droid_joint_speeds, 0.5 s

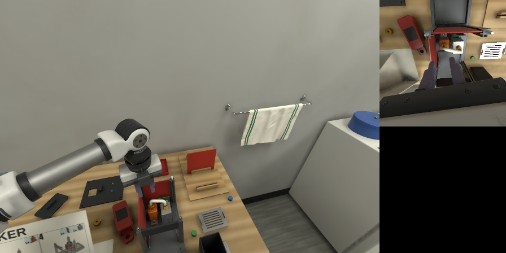R joints -71 100 81 128 77 91 111, 608 39 205, 0 0 -100, 21 -98 0, 28. Torso joints 670. Base. Camera 256 -20 679, 80 -19 -57, -23 -97 0

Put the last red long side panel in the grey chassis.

[0.74, 0.17, 0.18, -0.55, -0.07, -0.10, -1.29, 0.74, 0.000, 0.000, 0.000, 0.000]
